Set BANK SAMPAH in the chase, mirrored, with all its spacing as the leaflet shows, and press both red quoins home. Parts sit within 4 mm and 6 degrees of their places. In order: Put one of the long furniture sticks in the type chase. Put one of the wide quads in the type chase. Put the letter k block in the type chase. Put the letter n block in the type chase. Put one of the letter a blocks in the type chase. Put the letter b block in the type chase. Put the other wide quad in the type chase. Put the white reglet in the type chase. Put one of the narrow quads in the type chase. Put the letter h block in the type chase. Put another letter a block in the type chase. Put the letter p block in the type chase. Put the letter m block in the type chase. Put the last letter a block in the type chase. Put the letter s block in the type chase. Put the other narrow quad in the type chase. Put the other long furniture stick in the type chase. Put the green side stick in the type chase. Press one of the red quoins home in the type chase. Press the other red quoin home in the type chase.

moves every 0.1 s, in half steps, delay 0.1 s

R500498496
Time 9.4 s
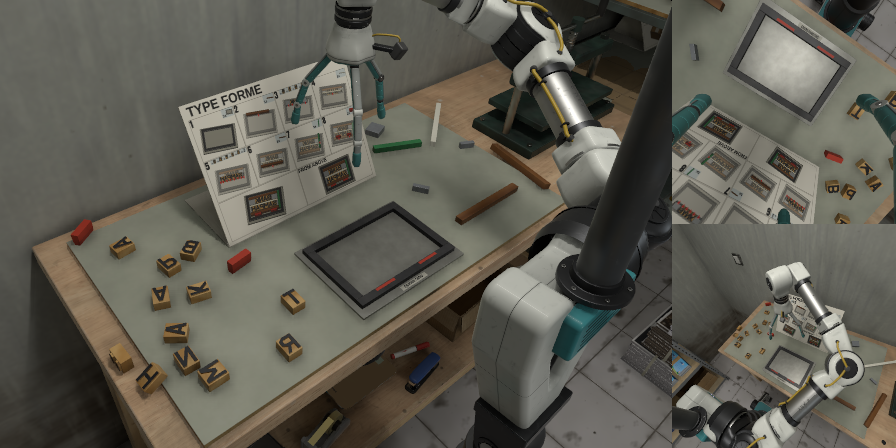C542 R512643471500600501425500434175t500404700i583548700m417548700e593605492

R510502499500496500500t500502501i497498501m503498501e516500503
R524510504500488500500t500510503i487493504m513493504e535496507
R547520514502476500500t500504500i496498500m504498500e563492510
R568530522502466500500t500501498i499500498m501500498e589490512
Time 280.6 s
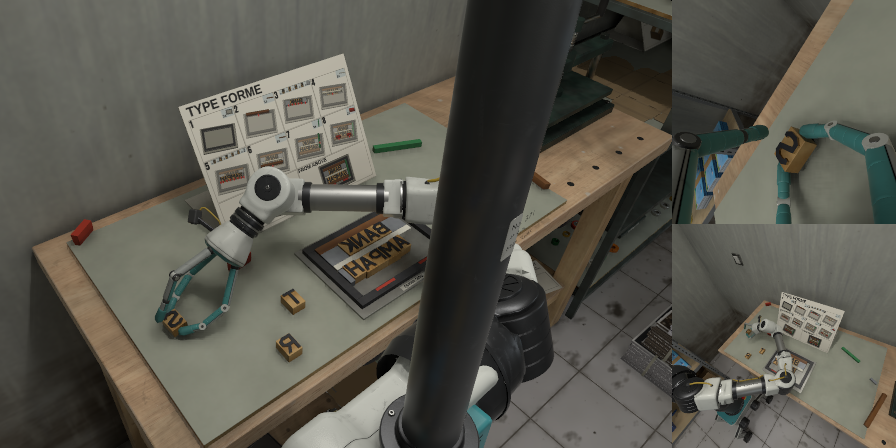C542 R440706408442558444542581541041t500473700i523513699m476514700e570664444

Rm520497495
hold
Rt500494500i486501496m515499495
Rt500489500i492504497m510503496
Ri493505497m508504496
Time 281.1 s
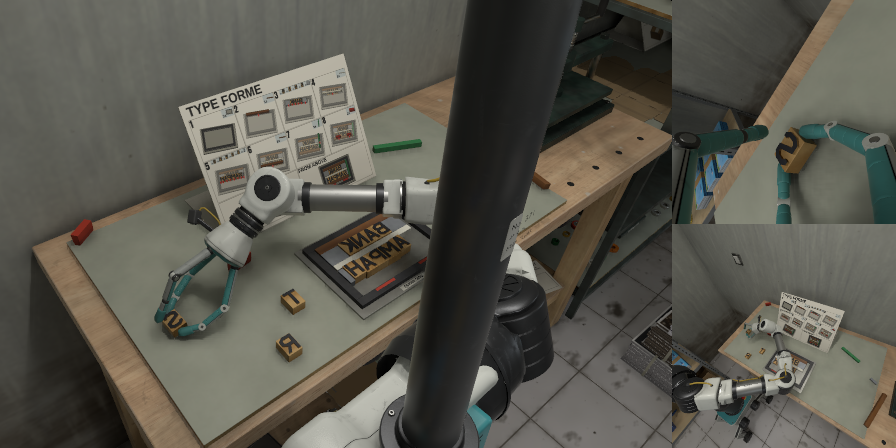C542 R440706408442558444542581541043t500472700i523513699m476514700e570664444

Ri494503497m506503497
Ri495501498m505501498
Ri497500499m504500499
Ri498500500m502499500
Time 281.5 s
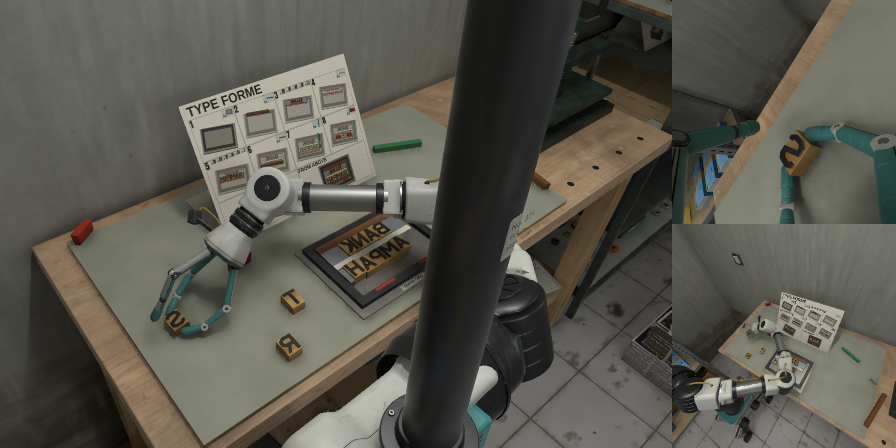C542 R440706408442558444542581541054t500463700i524519697m475519697e570664444

Ri500500501m501499501
Ri501500501m500499501
Ri502499501m499499501
Ri502499501m497499501
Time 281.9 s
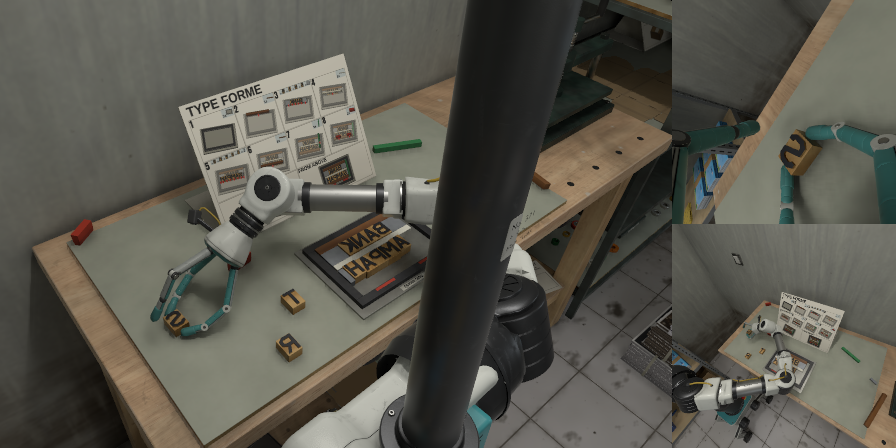C542 R440706408442558444542581541055t500463700i526520698m475519698e570664444

Ri504499501m495500501
Ri504500501m495500501
R498496496504500496500i504500500
R499494494509500493500
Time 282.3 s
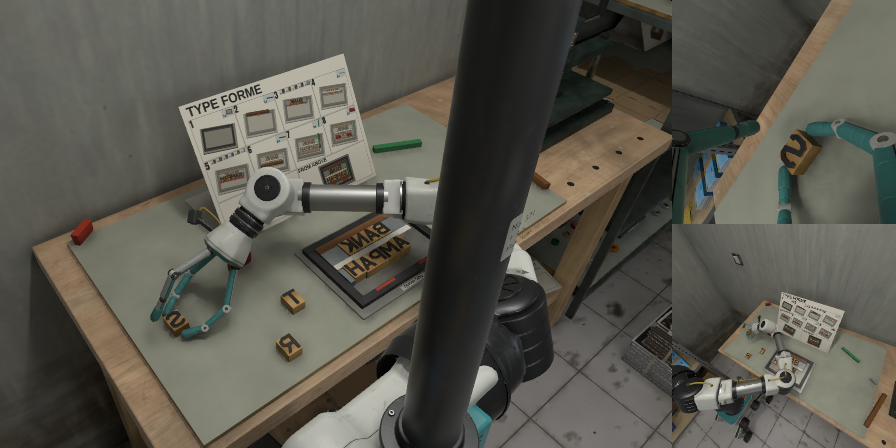C542 R440706408442558444542581541059t500463700i530518700m470518700e570664444

R497492492513500485500
R495490491518500482500
R493490491522500478500e458446518
R493492491524500476500
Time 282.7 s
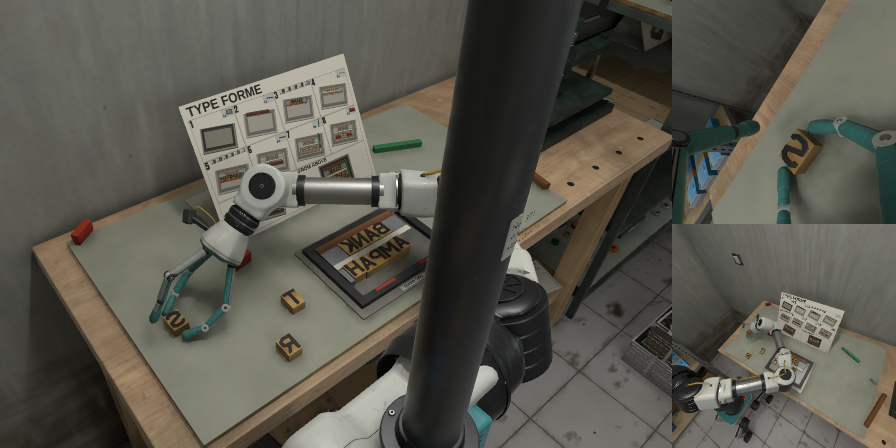C542 R440706407446565447547576545061t500463700i532519699m468518700e567660445

R493494491525500474500
R493494489525500474500
R493496491525500474500
R491496491524500476500
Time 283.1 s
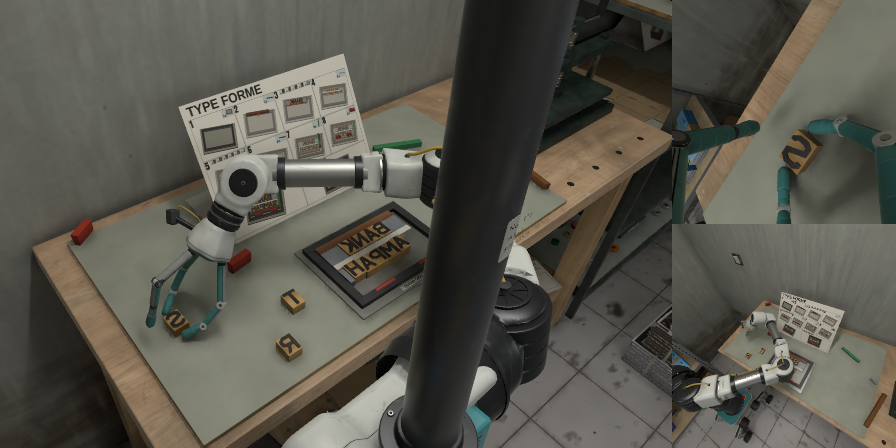C542 R439706407456579457556562555062t500463700i533519699m468518700e558651448

R493496491522500478500
R493496491520500480500
R497498494516500483500
R496498496511500489500
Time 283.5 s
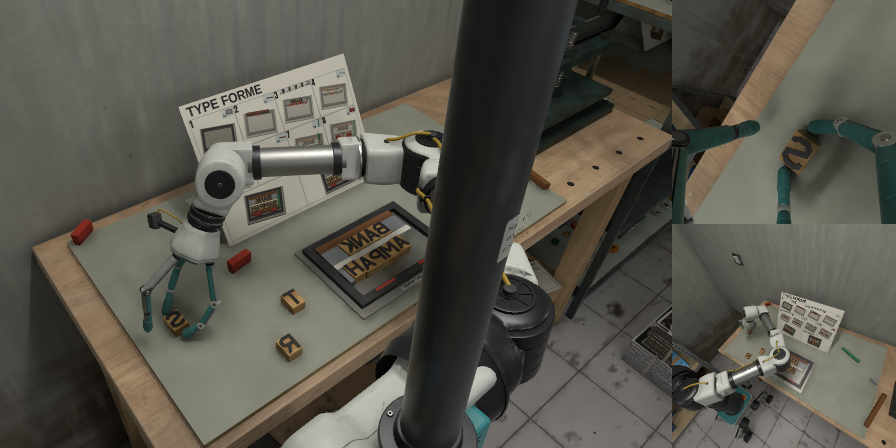C542 R439706406466588467563547561062t500463700i533519699m468518700e548644448

R498498496507500493500
hold
hold
hold
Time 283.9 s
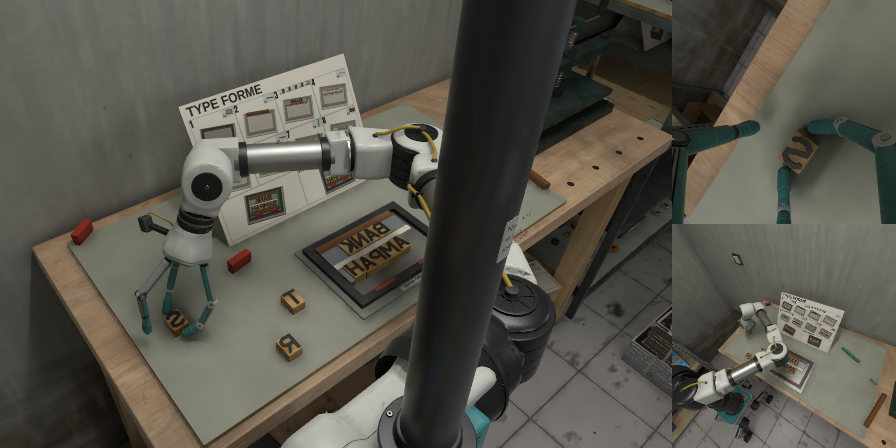C542 R438706406471592472566540564062t500463700i533519699m468518700e544641448

R500498498
R502498498500502500500
R502498500
R504498500
R504498500502502500500
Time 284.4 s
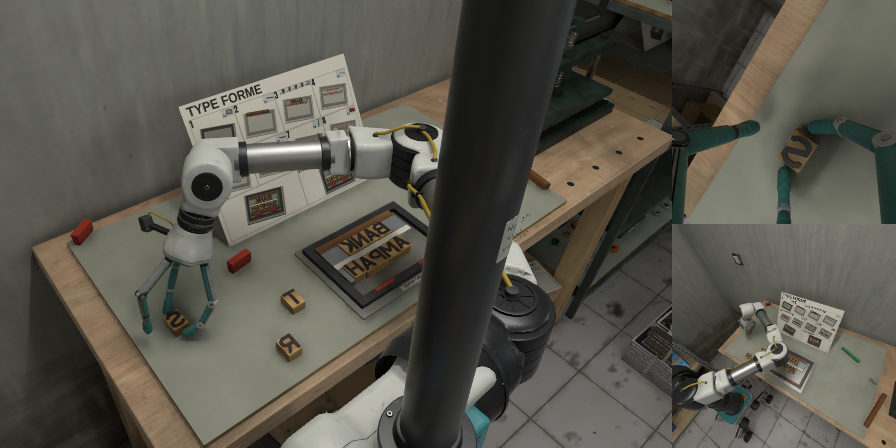C542 R439706407471592472566540563062t500463700i533519699m468518700e544641448

hold
hold
hold
Rt500503500i498499500m503498500
Rt500509500i493496500m505497500
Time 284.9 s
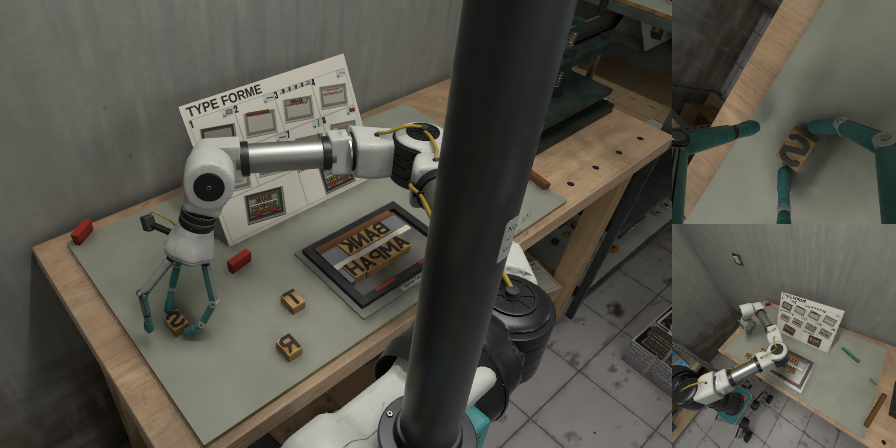C542 R439706407471592473567540563062t500463700i533519699m468518700e545641448

Rt500505500i491495500m505497500
Rt500506500i496498500m505497500
Rt500502500m502499500
Rt500506499i495497499m507496498
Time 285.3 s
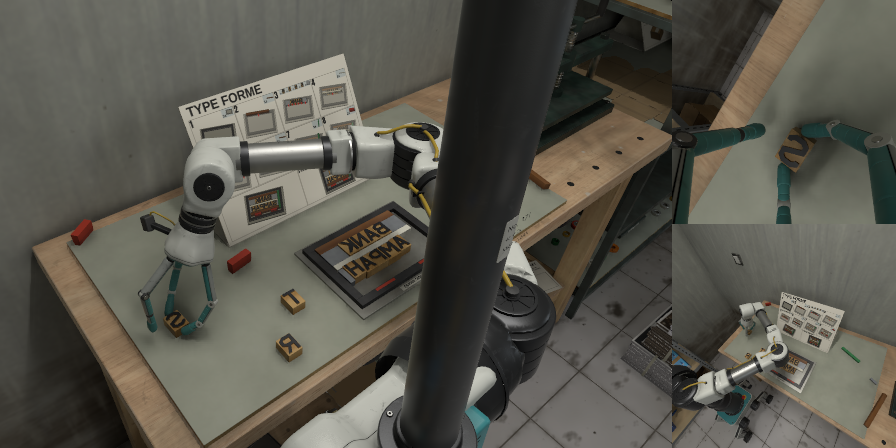C542 R439706407471592473567540563047t500470700i525514700m474515700e545641448

Rt500506498i491495498m509495497
Rt500507498i490494497m510495497
Rt500498501i498501500m501501500
Ri498502501m502502501
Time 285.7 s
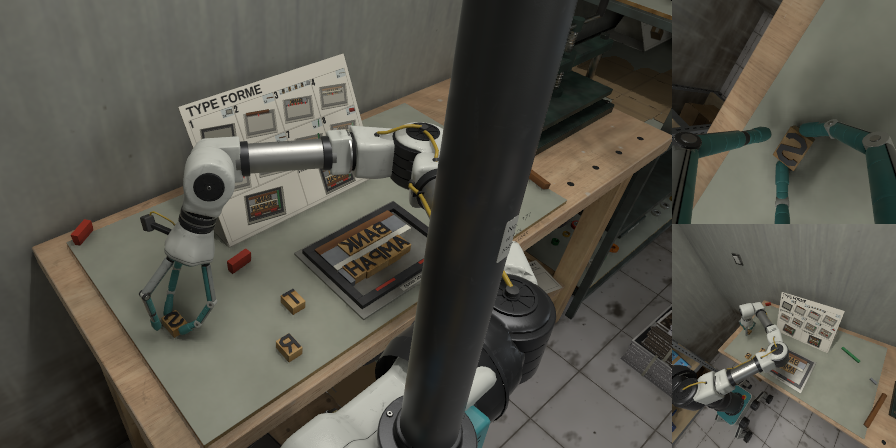C542 R439706407471592473567540563038t500478698i525511699m476511699e545641448

Ri497502501m502503501
Ri496501500m503501500
Rm504500499
Ri496500499
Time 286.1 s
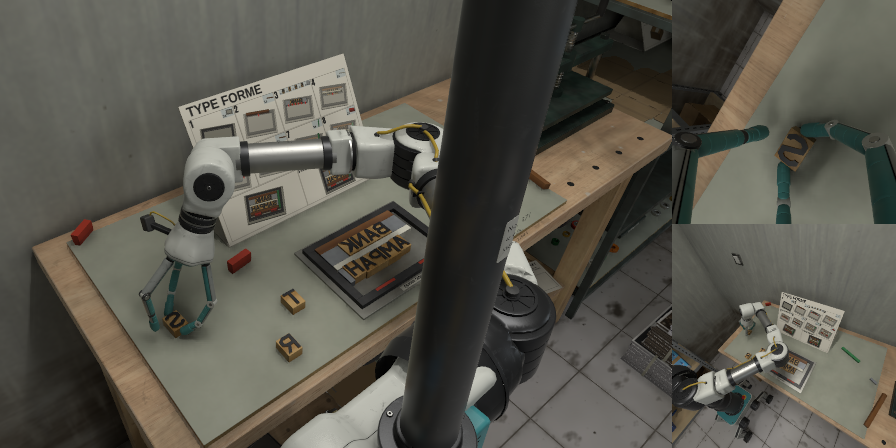C542 R439706407471592473567540563043t500474700i525514700m475514700e545641448

Ri495500499m505500499
hold
Rm505499499
Ri494499499m506499499
hold
Ri494499498m507498499
Ri493499498
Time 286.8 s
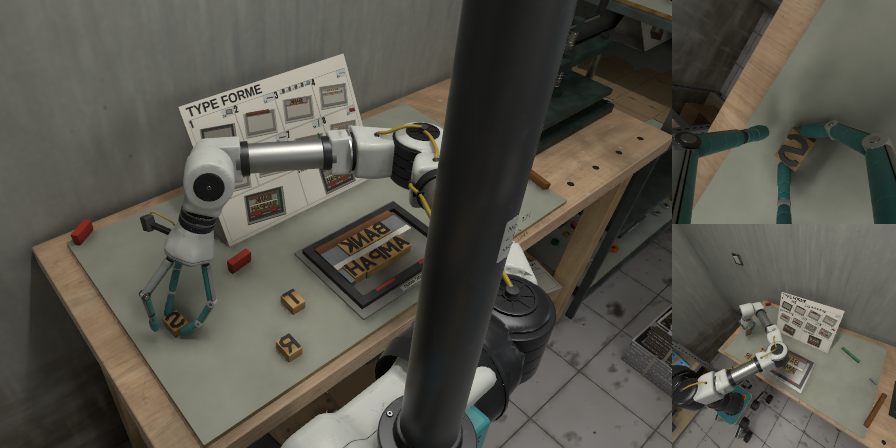C542 R439706407471592473567540563043t500474700i525514700m475514700e545641448

hold
Rm507498498
Rm508498498
Ri492499498
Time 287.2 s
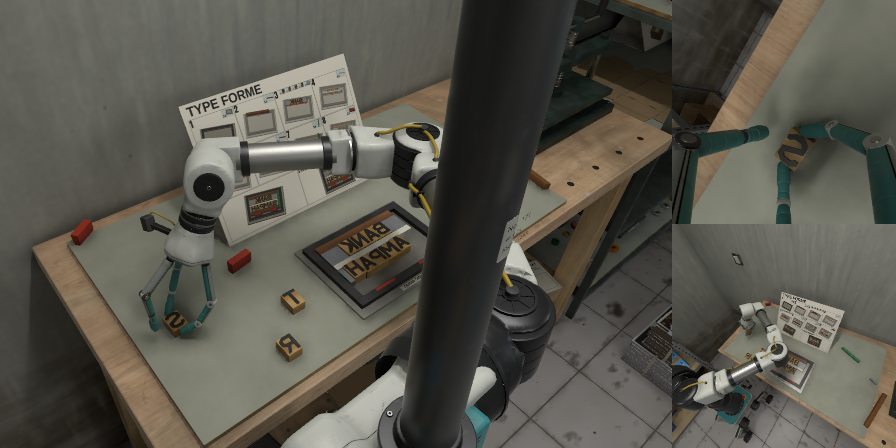C542 R439706407471592473567540563042t500474700i524514700m475513700e545641448

Rm508498498
R500494498i492498498m509498498
R500490498498500500500
R500486498i491498498m509499498
R500486498
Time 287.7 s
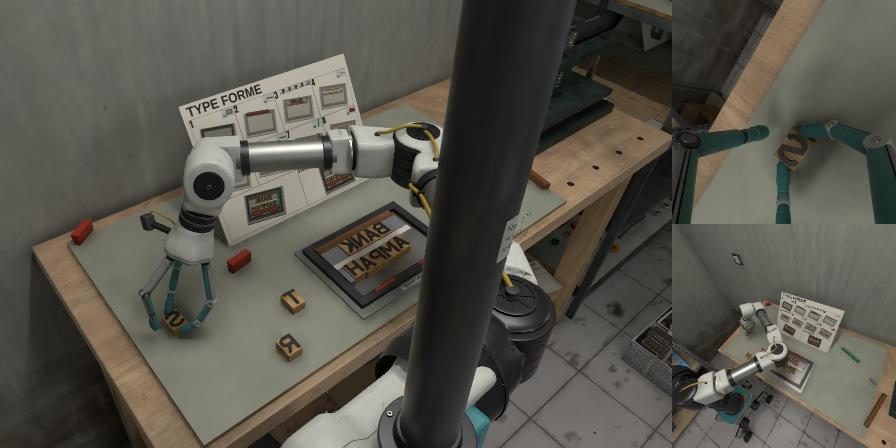C542 R439705407471592472567540563042t500474700i524513699m476513700e545641448

R500486498m510499498
R500484496i490498499
R498472496
R503460492502502500500
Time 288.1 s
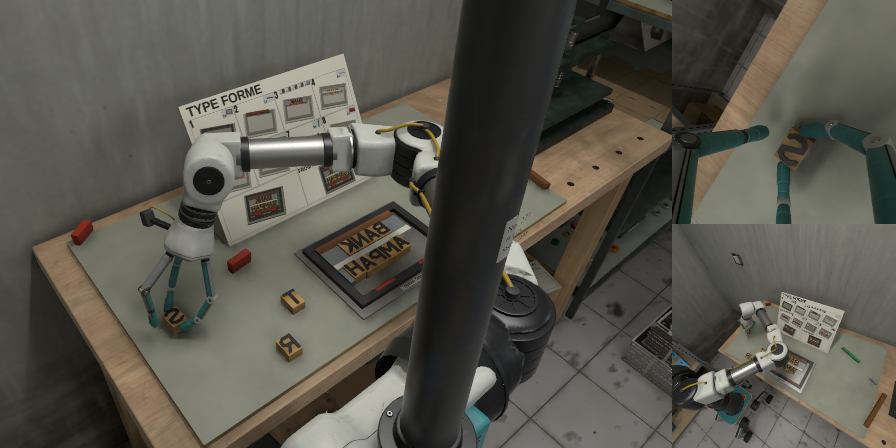C542 R439703407471592472567540563042t500474700i524513700m476513700e545640448

R522450480506502503500i489498498m511499498
R545450466509504507500i489498497
R567464452511504511500m511498497
R580480443513504513500e578478503
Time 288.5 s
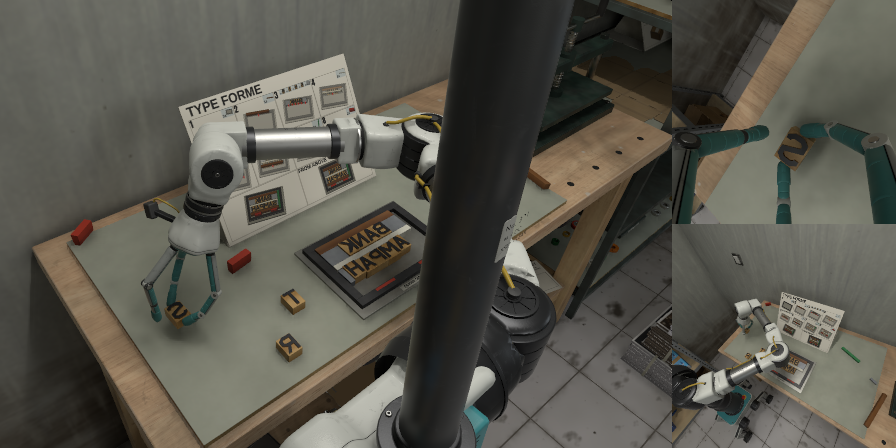C542 R443696404469592476567540563042t500474700i524513700m476514700e548637448

R586494438515504513500i489498497m512498497
R586498436515506513500i488498497
R578498443515506511500
R565498452513504509500
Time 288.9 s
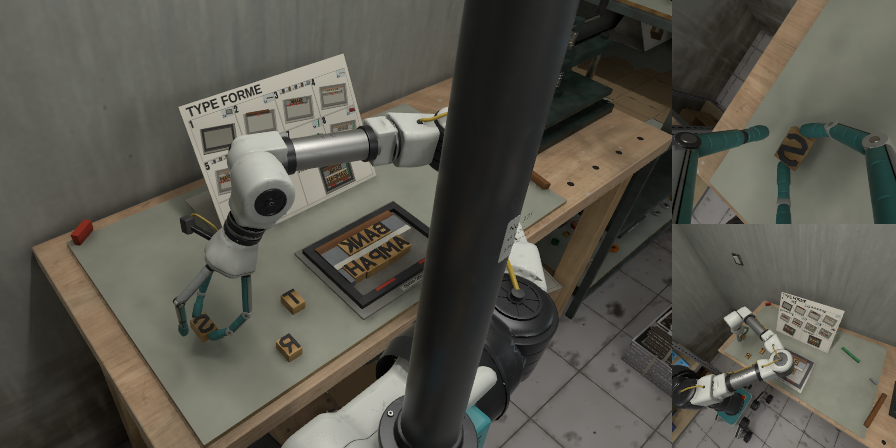C542 R457695395460590485566540564041t500474700i524513700m476513699e560633449

R550498462509502507500m512498497
R537498471506502505500i487498497m513498497
hold
R509498491
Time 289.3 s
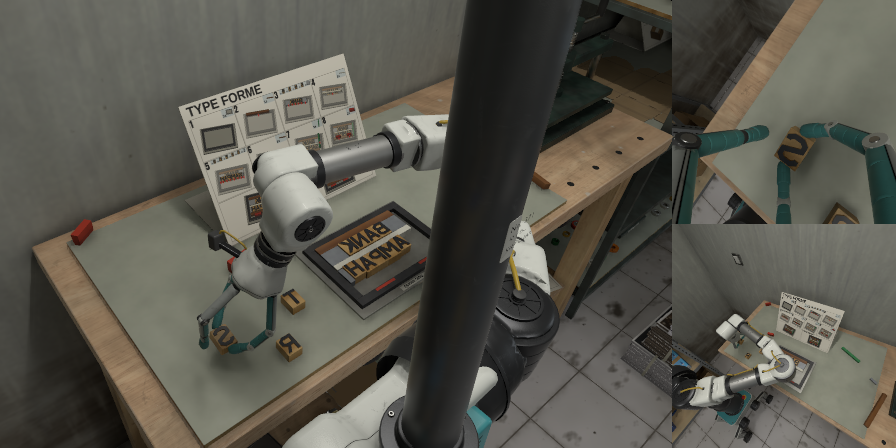C542 R465695390456589490565539565041t500474700i524513700m476513699e566632448

hold
Ri486498497
Rm514498497
hold
B500498500
R500500496502500500500i485498496 B500491500
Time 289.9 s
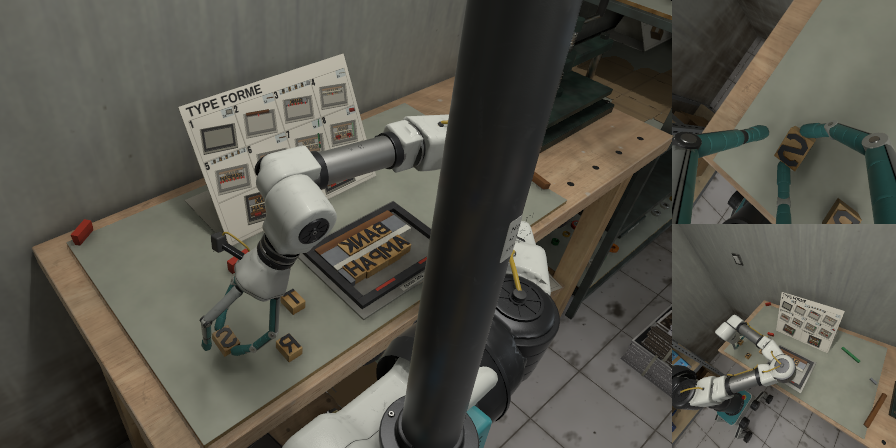C542 R466695389456589490565539565041t500474700i524513700m476513699e567632448

B500482500
Rm515498497 B500473500
B500464500
Rm515497497 B500456500
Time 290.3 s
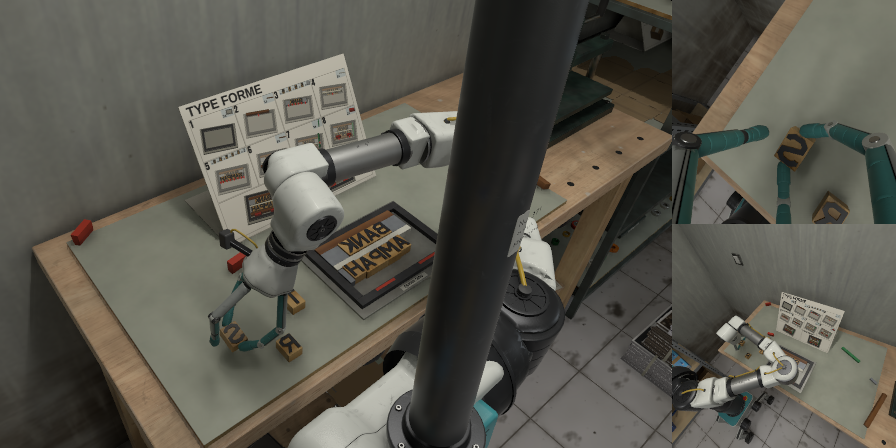C542 R470695393456589491565538565041t500474700i524513699m476514700e573632452

Rm516497497 B500449500
B500444500
Ri485499496m516497496 B500439500
B500435499
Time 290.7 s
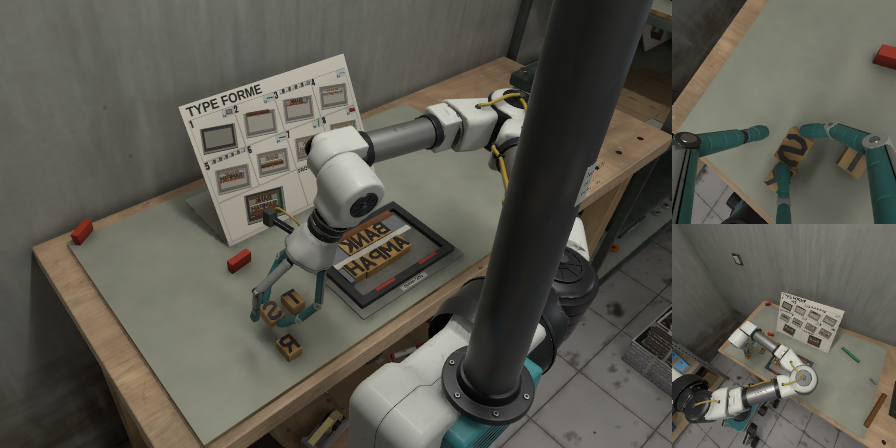C542 R486695407456589491565539565041t500474700i524513699m476513700e589632466

Ri484499497 B500431499
Rm517497496 B500429500
B500429500
B500429500
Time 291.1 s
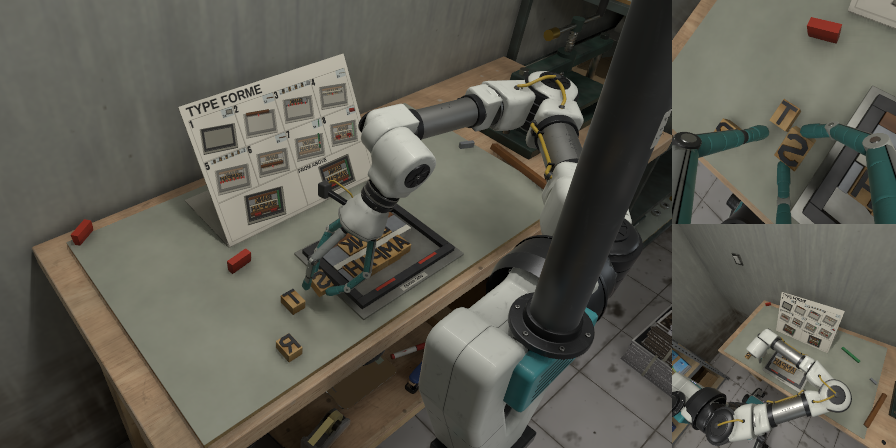C542 R507695426456589491565539565041t500474700i524514700m476513700e610632485

Ri483497496 B500431500
B500434500
Rm517497495 B500438499
B500443499
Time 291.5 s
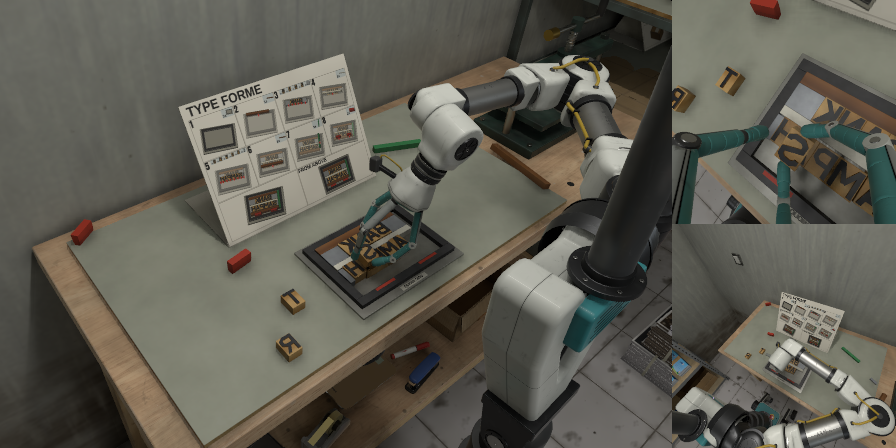C542 R529695445456589491565539565041t500474700i524514700m476513700e631632504

Ri482497495 B500449500
Ri482496495 B500456500
B500464500
Rm518497496 B500473500
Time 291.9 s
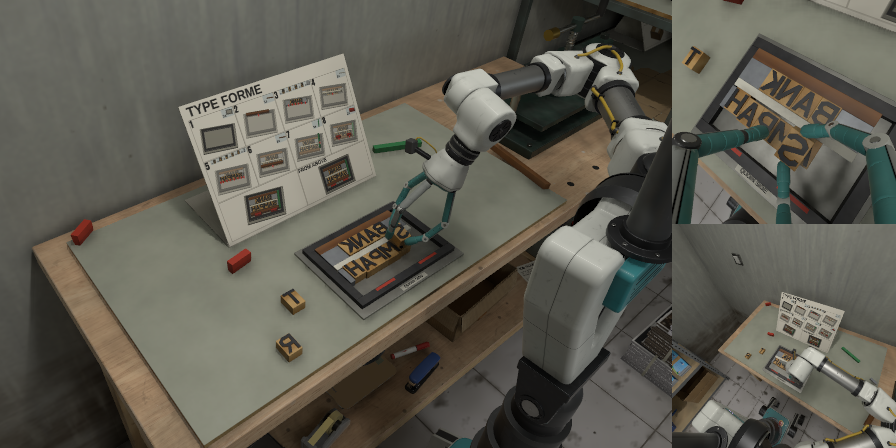C542 R546695460456589491565539565041t500474700i524514700m476513699e646632518

Ri482496496 B500481500
B500490500
Ri481496495
Rm518497495
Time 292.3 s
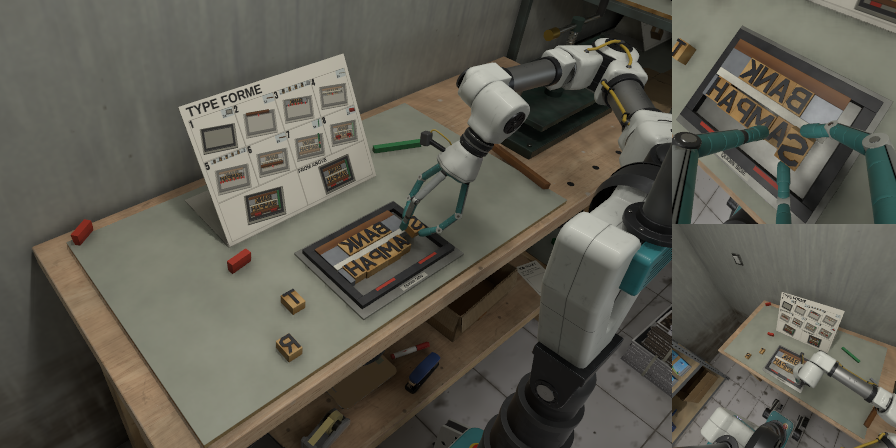C542 R553695466456589491565539565041t500474700i524513700m476513700e652631524

hold
Rm519497495
R504498500
Ri480497495
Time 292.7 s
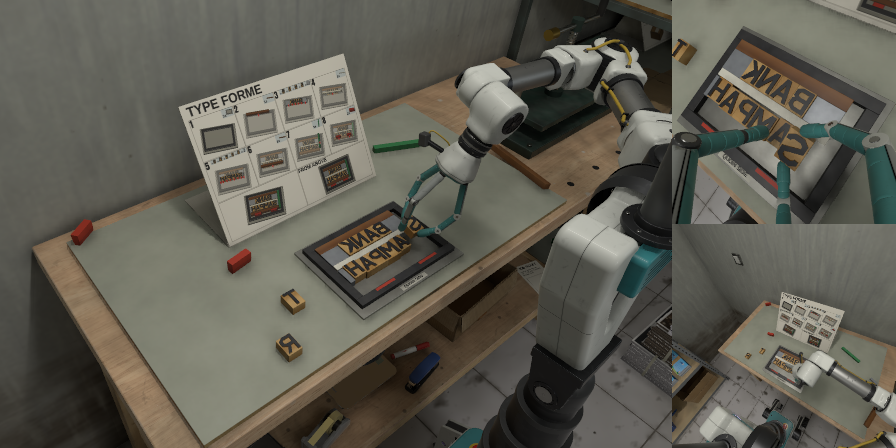C542 R552695465456589491565538565041t500474700i524513699m476513699e652631524

hold
hold
hold
R502502496m520497495
R504508498498498502500
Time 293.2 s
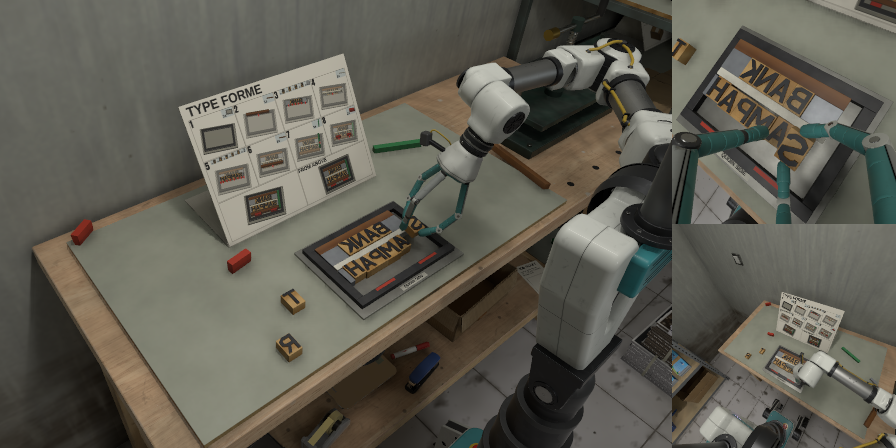C542 R552695465456589491565539565041t500474700i524513700m476513699e654632524

R506516499496496502500i479496495
R508522499494496501500
R506524497
R504526496
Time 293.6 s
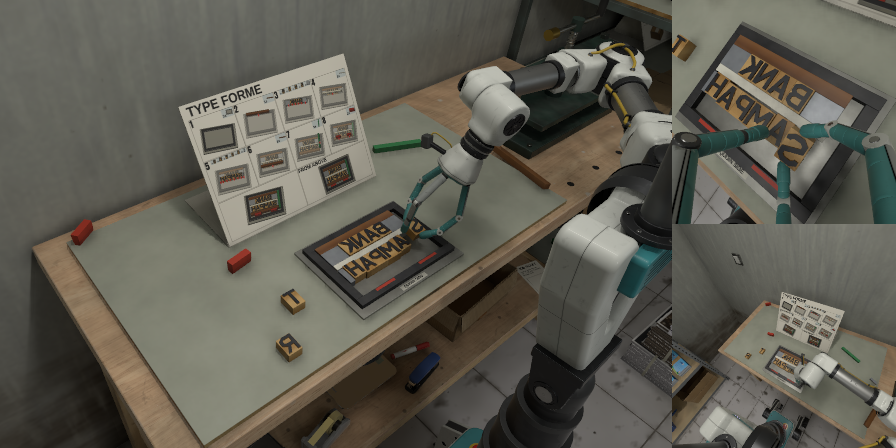C542 R553697465455589489564541565041t500474700i524513700m476513699e656634524

R500524496
R498522496m521497495
R498516498
R496510496i478497495
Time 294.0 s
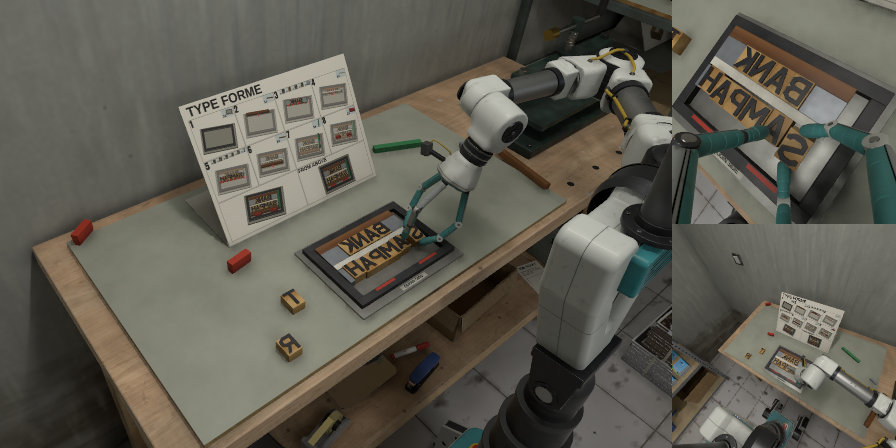C542 R554702465455589487564541565041t500474700i524513700m476513699e657636524

R494506495
R493502493
R493502493i478496494
R493500493
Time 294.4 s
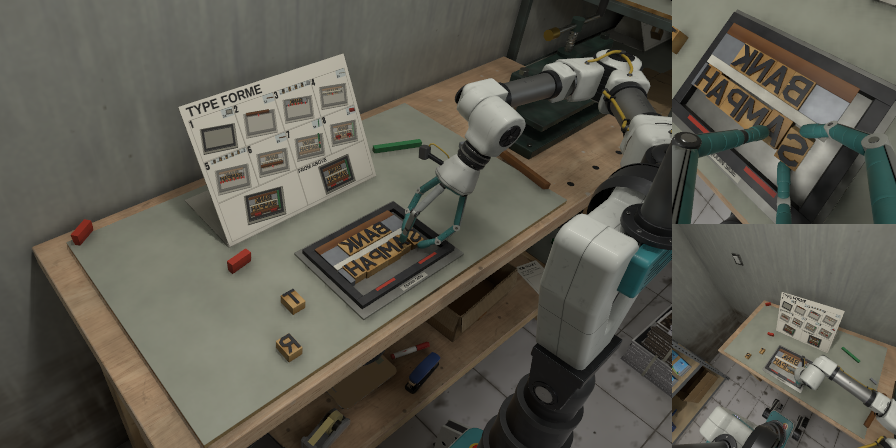C542 R553703465455589487564541565041t500474700i524513700m476513700e656637524

Rm522497495
R494500495
Rm522497494
hold
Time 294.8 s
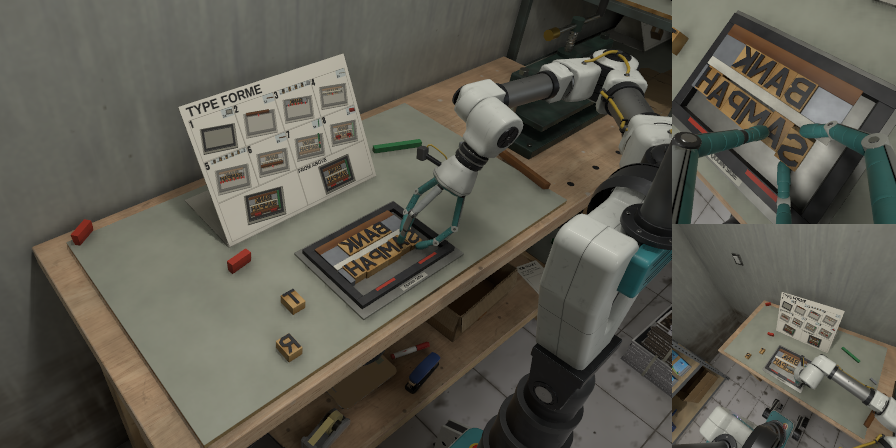C542 R552704465455589488564541565041t500474700i524513700m476513700e655637524

hold
Rt500494500i482499494m518500495
Rt500490500i487502495m512503496
Ri489503495m511504496
Rt500496500i490502497m510503497
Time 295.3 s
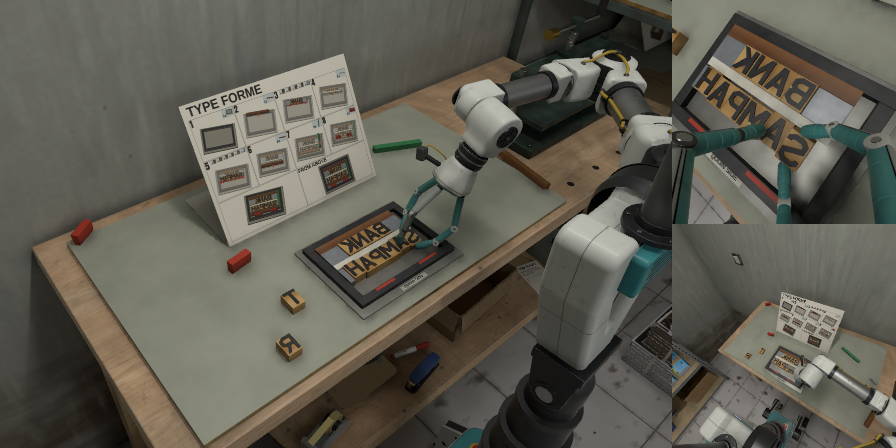C542 R552704464455589488564541565046t500468700i524515699m476515699e655637524

Ri492501498m508502498
Ri493500498m507502498
Ri494500499m506502499
Ri495500499m504502499
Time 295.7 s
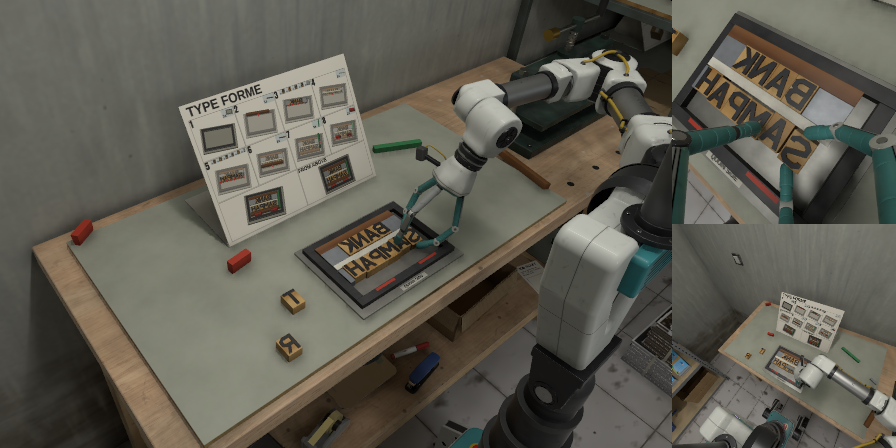C542 R552704464455589488564541565052t500464700i525518698m476518698e655638524

Ri496500500m503501500
Ri497500500m501501500
Ri499500501m500501501
Ri500500501m499501501
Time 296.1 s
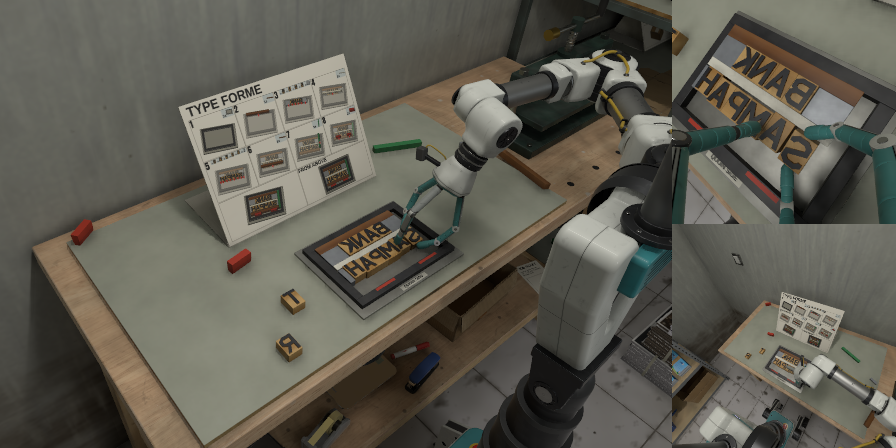C542 R552704464455589488564541565053t500464700i525518698m475519698e655638524

Ri501500501m499500501
Ri502501501m498499501
Ri504501501m497499500
Ri504501501m496499500
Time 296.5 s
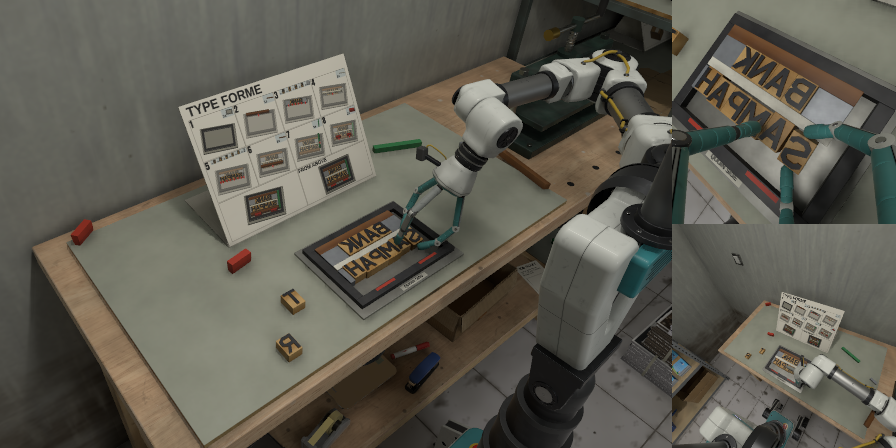C542 R552704465455589488564541565054t500464700i526517699m473519699e655637524

Ri505502501
Ri504502500
Ri504502500
hold
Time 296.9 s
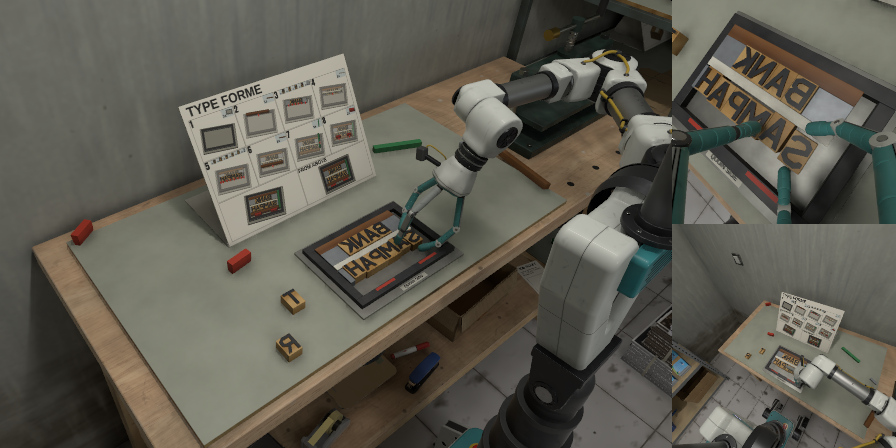C542 R552704464455589488564541565058t500464700i530518699m469518699e655637524

R500496496
R500480496
R502462500500498500500
R510446519502498498500i499500500
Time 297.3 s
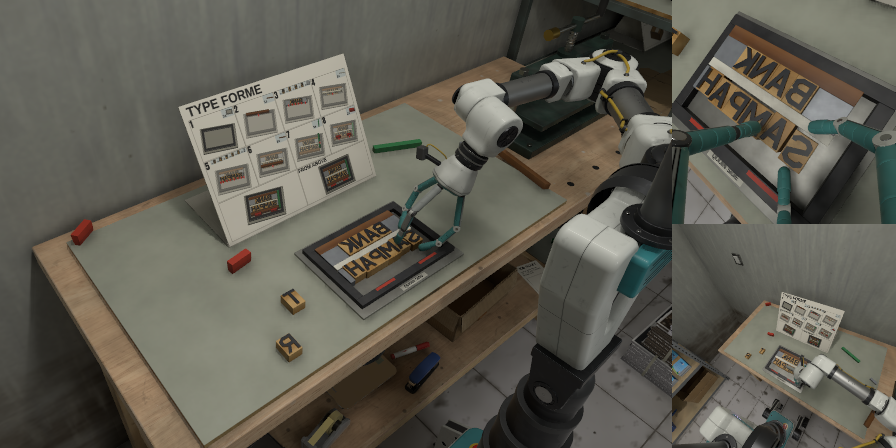C542 R552702464455589487564541565060t500464700i532519699m469518699e655637524

R520442540505500494500
R534456565509500493500i499499500
R543476580511500489500e572482487
R548492591513500489500
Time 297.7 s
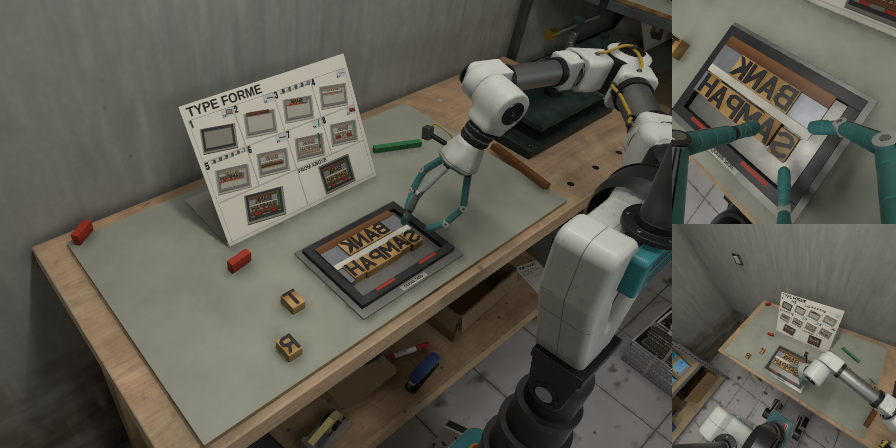C542 R556695472458590490565537567060t500464700i532518699m469518699e660633523

R547498595513500487500
R549502597513500487500
R549500597515500487500
R549500597515502489500
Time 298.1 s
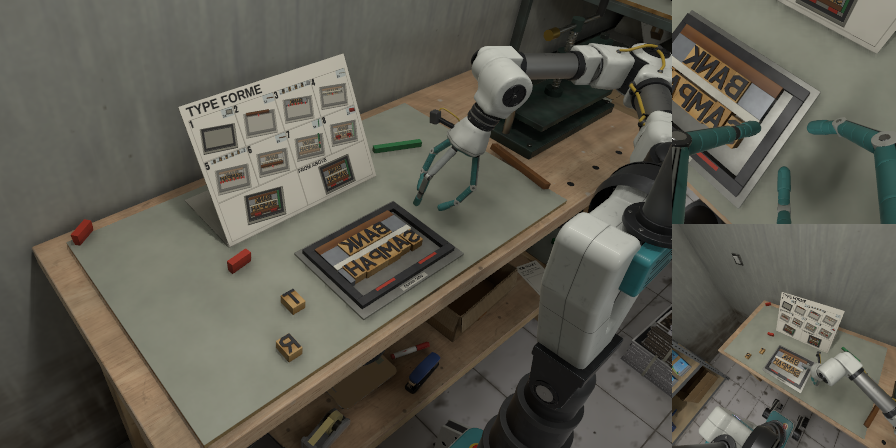C542 R564695489464593496567528569060t500464700i531518699m469518699e671632521

R547498595515502489500
R547498595515502487500
R547498595515500487500
R549498595515500487500
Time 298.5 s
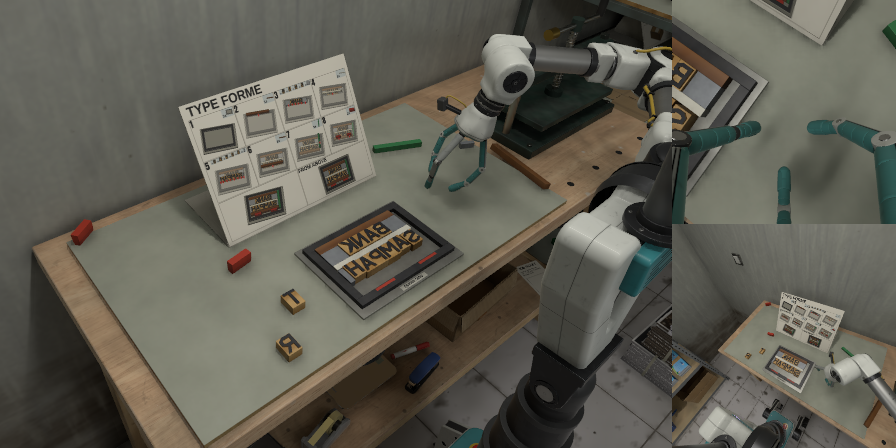C542 R573695506470595504568518571060t500464700i531518699m469518699e679632518

R549498597515500489500
R549500597515502489500
R549500597515502489500e532494485
R549500597515502487500
